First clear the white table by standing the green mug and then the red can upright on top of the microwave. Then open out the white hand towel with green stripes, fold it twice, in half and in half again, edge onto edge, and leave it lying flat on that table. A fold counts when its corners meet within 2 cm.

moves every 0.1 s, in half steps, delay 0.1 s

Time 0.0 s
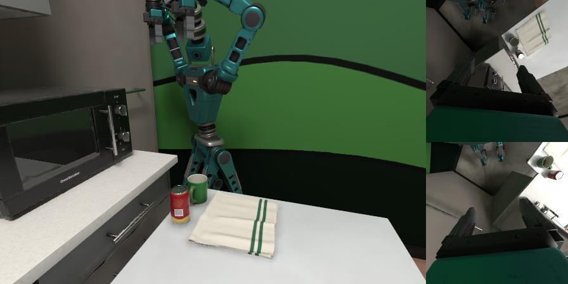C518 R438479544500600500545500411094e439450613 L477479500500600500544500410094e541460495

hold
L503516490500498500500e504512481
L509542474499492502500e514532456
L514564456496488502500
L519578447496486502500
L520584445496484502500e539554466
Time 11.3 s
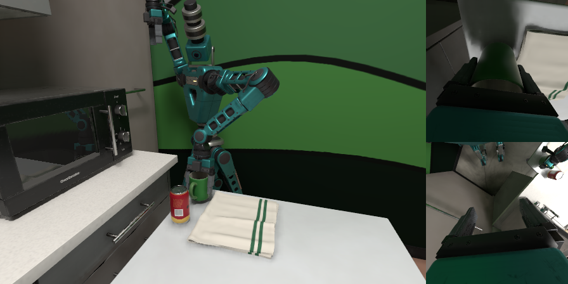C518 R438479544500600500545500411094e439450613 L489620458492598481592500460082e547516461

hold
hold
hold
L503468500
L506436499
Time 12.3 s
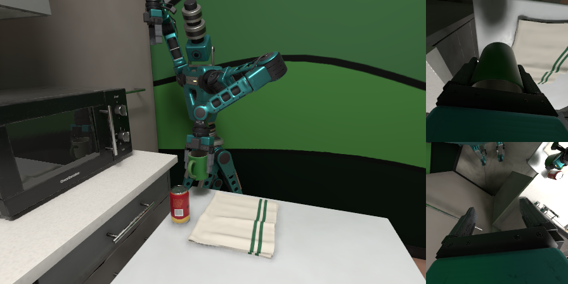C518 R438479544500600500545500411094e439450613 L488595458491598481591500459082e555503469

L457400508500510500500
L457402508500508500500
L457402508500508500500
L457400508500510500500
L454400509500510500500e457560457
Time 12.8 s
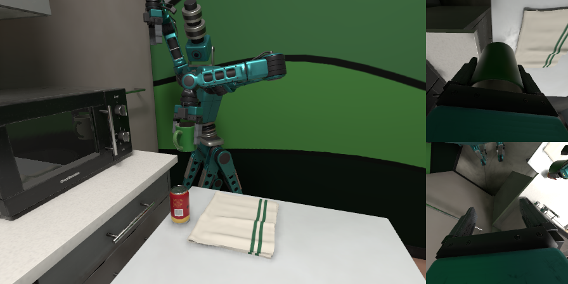C518 R438479544500600500545500411094e439450613 L477568461490598482587500451082e555505468

L454400509500508500500
L455406507500508500500
L468434504502506501500e412562458
Re502500501 L479460502500504500500e447520481
Re500500500 L485470504e470492491
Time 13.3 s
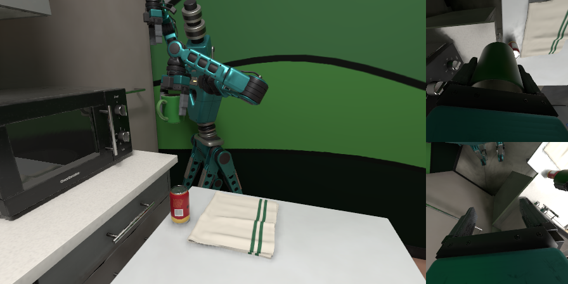C518 R438479544500600500545500411094e439450613 L466543463488598483583500444082e536523456

Re498500499 L485472504500502500500e479480495
Re498500499 L484472501500502500500e485476497
L484470501499504502500e484474498
L483468503e484472498
L476458505500504500500e477462498
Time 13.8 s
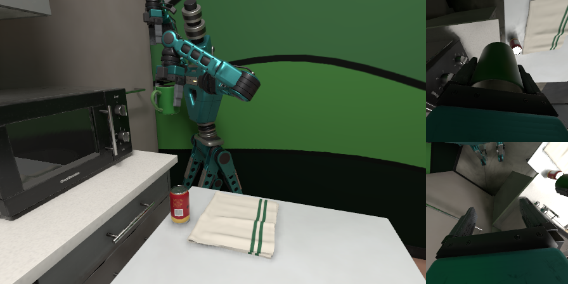C518 R438479544500600500545500411094e439450613 L462535463488598483581500441082e529518454

L466446505500506500500e467452498
L462438505499508502500e462446502
L451430506499510502500e452438505
L437424509500510500500e439432510
L423424511500510500500e430424518
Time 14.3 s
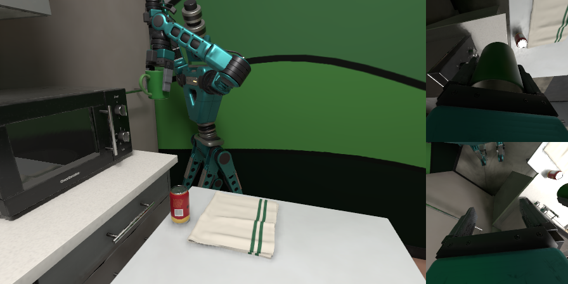C518 R438479544500600500545500411094e439450613 L450519465487598485576500436082e516501455

L414432510499510502500e435420529
L407446509498510503500e436422538
L401462507499510502500e431432541
L395478505499508502500e422454540
L390492505499508502500e413476538
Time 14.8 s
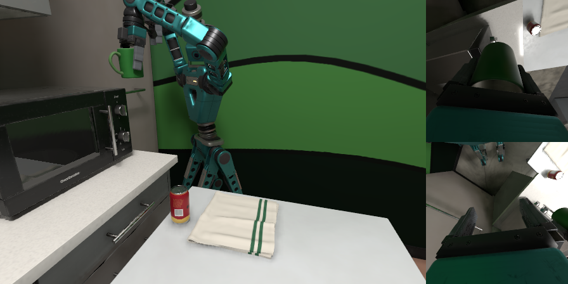C518 R438479544500600500545500411094e439450613 L428505467486598486571500429082e500484462

L389502504499510502500e406490541
L390506505499510502500e407496546
L403514504498508503500e417504543
L420524504498508503500e431512537
L452536502e462518515
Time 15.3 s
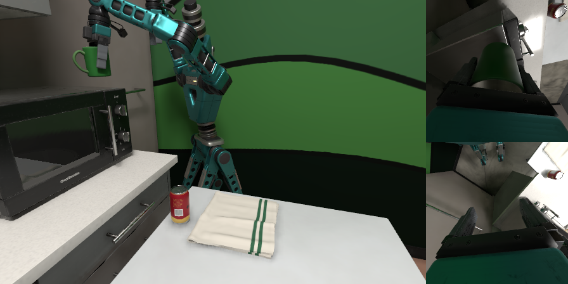C518 R438479544500600500545500411094e439450613 L399505468485598486565500424082e475481474

L480546500e491520491
L497534498502500501500e503514485
hold
hold
L500500503
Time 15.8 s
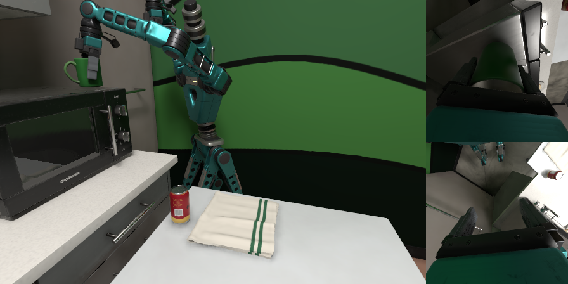C518 R438479544500600500545500411094e439450613 L393513468484598487563500423082e471484475

L502504501
L501508498
L501508498
L500508500
L499512502
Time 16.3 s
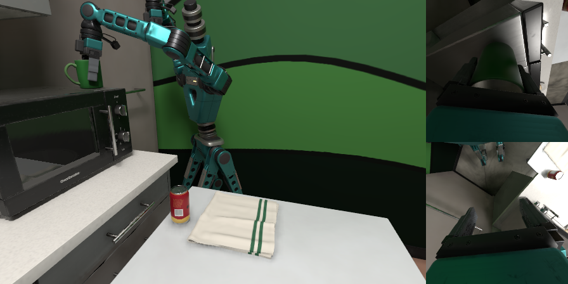C518 R438479544500600500545500411094e439450613 L393515468483598487563500423082e472485474

L500498500500500500500
hold
hold
hold
hold
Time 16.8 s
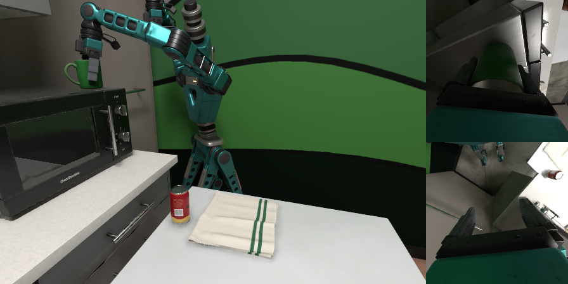C518 R438479544500600500545500411094e439450613 L393515468483598487563500423082e472485474

hold
L500500500500500500512
L499500502
L499500502501500498500
hold
hold
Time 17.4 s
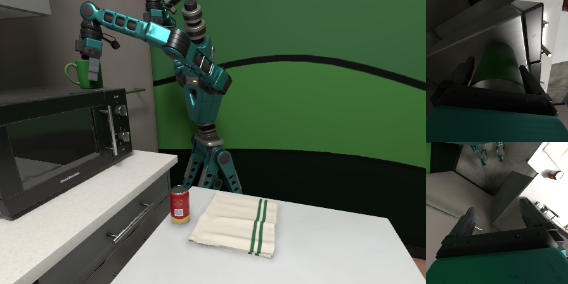C518 R438479544500600500545500411094e439450613 L393515469484598487563500423094e471485474

hold
L504470501
L509438504
L515420506
L525420503499500502492
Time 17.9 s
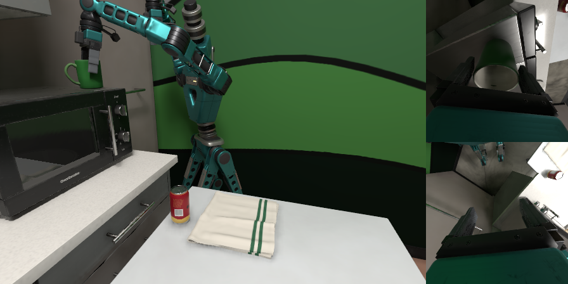C518 R438479544500600500545500411094e439450613 L395504469484598487563500423094e470481478

L554442490496496502500
L585466478496492502500
L603482471496490502500e600488451
L607492468494490501500e608488460
L607500471494490501500e612494468
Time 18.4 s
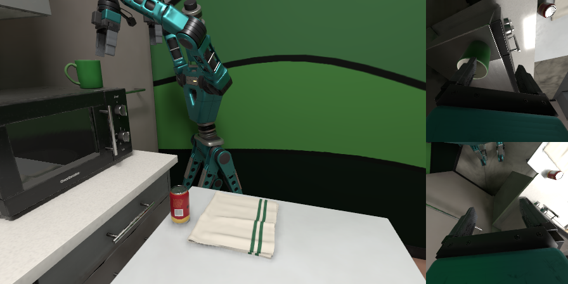C518 R438479544500600500545500411094e439450613 L414494464483597482568499426086e485477472

L605510470496490502500e605510470
L601528467496490502500e599532465
L593546466496490502500
L584562469496490502500
L574576472496488502500
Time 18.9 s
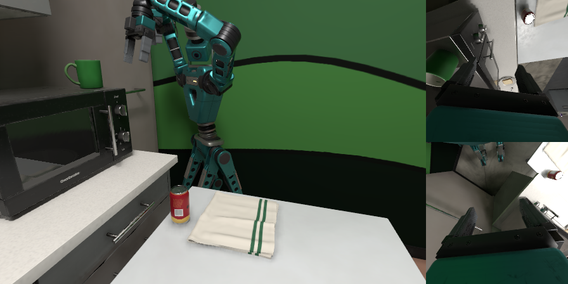C518 R438479544500600500545500411094e439450613 L441501456481595476574497433086e513482463

L562586473493488503500
L553590474492488504500
L549596476495488504500
L544598477495490504500
L538600478495490504500
